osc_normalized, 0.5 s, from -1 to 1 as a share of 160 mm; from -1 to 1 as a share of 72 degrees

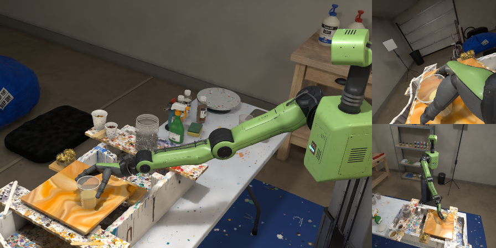R 825 -281 311, 72 43 -54, 51 -86 0, 96, tips 15 -12 123, 21 106 124, 4 106 125, -13 107 122. Camera 940 1185 1473, -26 -82 -52, -96 25 8

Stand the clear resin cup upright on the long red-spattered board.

[0.001, 0.003, 0.003, 0.002, 0.000, 0.004, -0.77, 0.000, 0.061, 0.007, 0.003, -0.062, 0.007, 0.000, -0.036, 0.001, 0.000, -0.031, 0.000]
